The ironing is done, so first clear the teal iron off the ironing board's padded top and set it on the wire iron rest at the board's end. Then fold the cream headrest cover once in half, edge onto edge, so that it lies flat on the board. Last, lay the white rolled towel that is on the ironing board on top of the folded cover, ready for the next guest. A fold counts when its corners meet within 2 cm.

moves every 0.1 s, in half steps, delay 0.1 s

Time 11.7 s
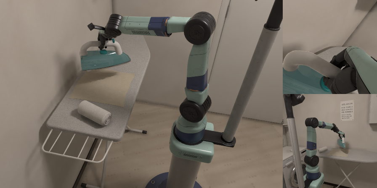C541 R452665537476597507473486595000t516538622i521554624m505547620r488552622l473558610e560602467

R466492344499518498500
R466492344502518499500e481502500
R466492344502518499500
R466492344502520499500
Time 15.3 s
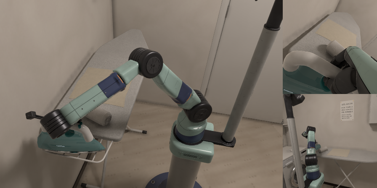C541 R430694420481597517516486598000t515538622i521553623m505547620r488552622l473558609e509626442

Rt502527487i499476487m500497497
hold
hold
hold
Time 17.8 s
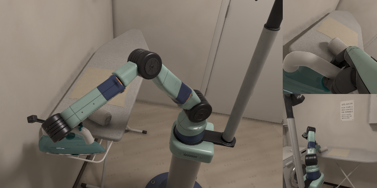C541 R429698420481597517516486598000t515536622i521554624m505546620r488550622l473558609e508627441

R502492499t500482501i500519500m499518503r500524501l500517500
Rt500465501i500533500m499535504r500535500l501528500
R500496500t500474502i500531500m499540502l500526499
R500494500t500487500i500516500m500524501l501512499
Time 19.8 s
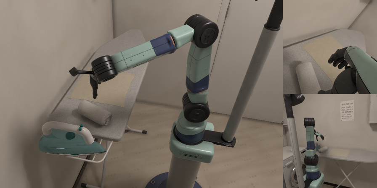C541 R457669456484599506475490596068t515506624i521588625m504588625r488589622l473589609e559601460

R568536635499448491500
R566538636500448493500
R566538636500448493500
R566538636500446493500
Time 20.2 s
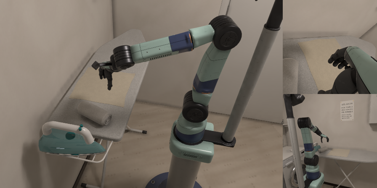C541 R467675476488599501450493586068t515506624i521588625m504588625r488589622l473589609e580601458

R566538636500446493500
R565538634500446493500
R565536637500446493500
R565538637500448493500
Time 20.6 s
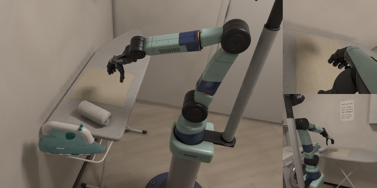C541 R475680493492600498430496571068t515506624i521588625m504588625r488589622l473589609e590603455

R565538637503448493500
R566540639503450493500
R566542639503452493500
R564544640503454493500
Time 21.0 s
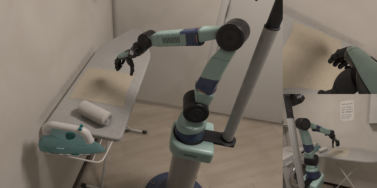C541 R486687516498600496412500548068t515506624i521588625m504588625r488589622l473589609e589602458

R563544638504458495500
R560542637505460497500
R558540630506464498500
R552536621506468498500
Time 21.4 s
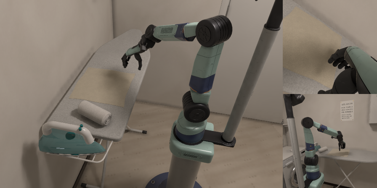C541 R495694536502600496404503528068t515506624i521588625m504588625r488589622l473589609e571601460

R545532602504472500500
R537528583503478498500
R523520554
R512512530502492499500
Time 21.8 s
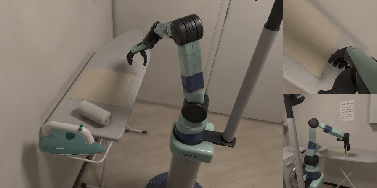C541 R502698551503600499401503514068t515506624i521588625m504588625r488589622l473589609e547604467

hold
R502502503
hold
hold
Rt499495500i500492500m500493500r500493500l496505498
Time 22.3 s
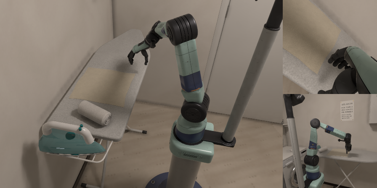C541 R503699554503600500401503512068t515506624i521588625m504588625r488589622l473589609e543605470

Rt497485500i501486501m500487501r499485500l494494502
Rt497483499i502492502m499491503r497488502l497485503
Rt498484497i501491502m499491503r498489502l497485503
Rt499491497i500491501m500489501r500489501l499488501
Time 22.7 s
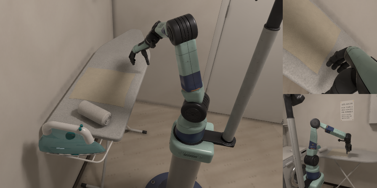C541 R503699554503600500401503512071t512492624i522577626m504578627r486577623l469582611e543605470

Ri499489500m501487499r502487499l500491500
Ri499487499m501486498r502486498l501493500
Ri499487498m501487497r501490498l502494499
Rl502495499
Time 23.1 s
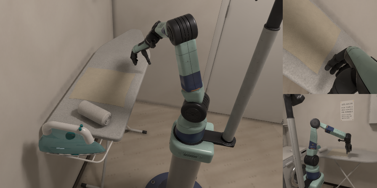C541 R503699554503600500401503512064t511483621i521563627m504562627r487560622l469567612e543605470

Ri500495499
Rl502496498
Rl502496498
Rl502496498
hold
R497502499l500499500
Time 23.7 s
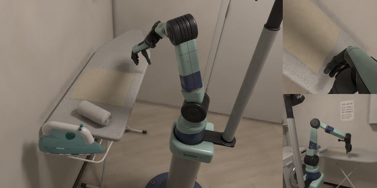C541 R503699554503600500401503512058t511483621i521556626m504556625r487557622l473559609e543605470

R483512496
R467524493499500498500
R446542487
R435556485500500496500
R440566484
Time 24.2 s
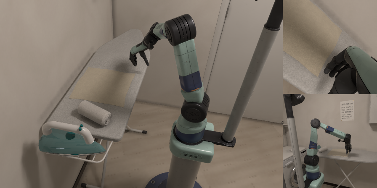C541 R499702553504600499401504512058t511483621i521556626m504556625r487557622l473558609e541606470

R454570487
R471562492
R486550497
R494530499
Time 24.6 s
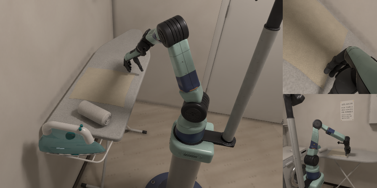C541 R491712551505600499401505512058t511483621i521556626m504556625r487557622l473558609e534609472

Re486508504
hold
hold
hold
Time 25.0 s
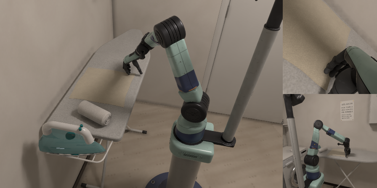C541 R491715551505600499401505512058t511483621i521556626m504556625r487557622l473558609e532610474

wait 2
R499504498
R499508498
R500512500
R500514500
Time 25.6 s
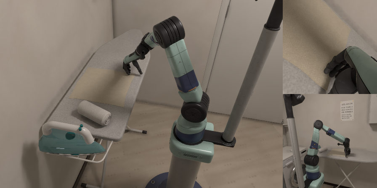C541 R491715551505600499401505512058t511483621i521556626m504556625r487557622l473558609e531610473

R500514500
R500514500
R500500500
hold
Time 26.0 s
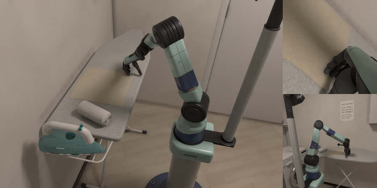C541 R490717551505600500401505512057t511483621i521555625m504556625r487557622l473558609e531611474

hold
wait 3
R504500502
R510502505
R520502509
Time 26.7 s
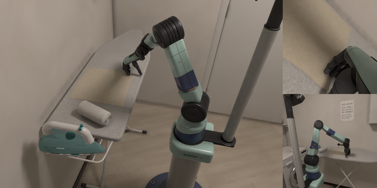C541 R490717551505600499401505512057t511483621i521555625m504555625r487557622l473558609e531611474

R531504511499500503500
R540504514500498504500
R550506518501498513500
R554506517502498522500
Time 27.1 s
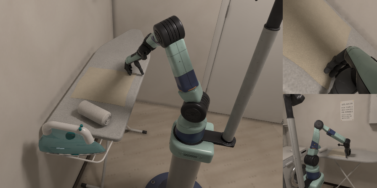C541 R494717552504600499401504512058t511483621i521557626m504555625r487557622l473558609e532610475

R554506517505500533500
R550506515504500540500
R548506515507500543500
R545506514506500546500
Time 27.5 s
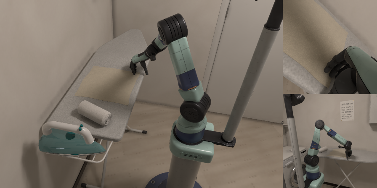C541 R500717555490600501401490511059t511483621i522559626m504555625r487557622l473558609e536610480

R542506513506502546500
R542504513506502546500
R539506513506502546500
R539506513508500545500
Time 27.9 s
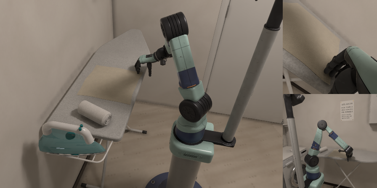C541 R506718556468595503406468511058t511483621i521556626m504556625r487557622l473558609e538611489

R536506512508500545500
R535506510506500542500
R531506511505500537500
R524504508503500531500
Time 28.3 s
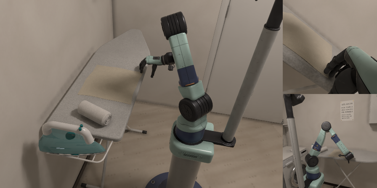C541 R511718558447585506416447509058t511483621i521556626m504556625r487557622l473558609e540616501

R516502506
hold
hold
hold
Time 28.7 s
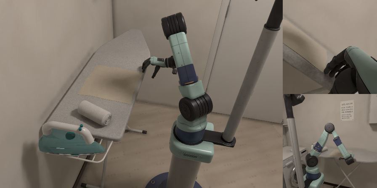C541 R513718560437577507423436508058t511483621i521556626m504556625r487557622l473558609e541620508

hold
R499492498
R494484494
R482480488
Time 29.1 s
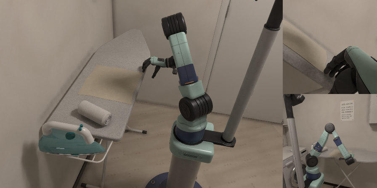C541 R513718560436577507424436508058t511483621i521556626m504556625r487557622l473558609e541620509

R466482481
R456492476
R450502475
R461512480
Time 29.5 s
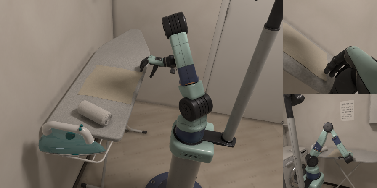C541 R509716557436577507424436508058t511483621i521556626m504556625r487557622l473558609e541617504

R475516487
R488514493
R496510498
hold
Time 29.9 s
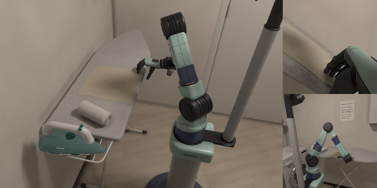C541 R505717555436577507424436508058t511483621i521556626m504556625r487557622l473558609e540617503

R500502500
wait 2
R500502500
R500506500
R500510500
R500512500
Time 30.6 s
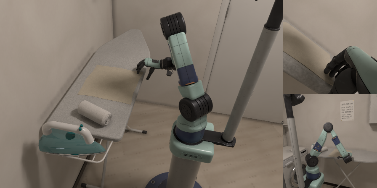C541 R505718555436577507424436508058t511483621i521556626m504556625r487557622l473558609e539618504

R500514500
R500500500
hold
hold
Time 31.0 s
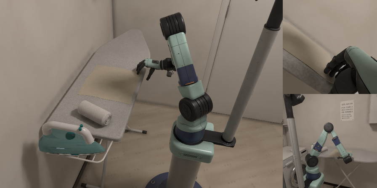C541 R505719555436576507424436508059t511483621i521557626m504556625r487557622l473558609e539618505

hold
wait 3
R504502500
R510502501
R517504501
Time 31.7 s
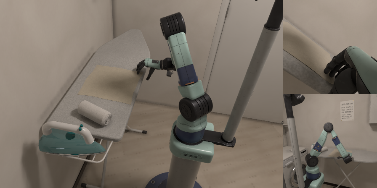C541 R505719555436577507424436508058t511483621i521556626m504556625r487557622l473558609e539618504

R523504502
R525504503
R527504501
R527502501
